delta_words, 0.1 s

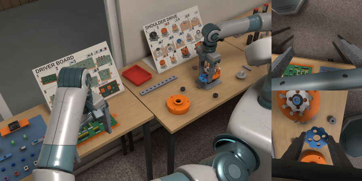R 295 920 1114, -1 100 0, 47 1 -88, 60. L -190 688 534, 0 100 0, -64 0 -77, 128. Base. Camera 1046, -5 66 75, 100 8 0

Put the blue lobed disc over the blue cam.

R right 25 up 26 away 52 cw 12 tipright 1 close 10 L right 0 B500500500
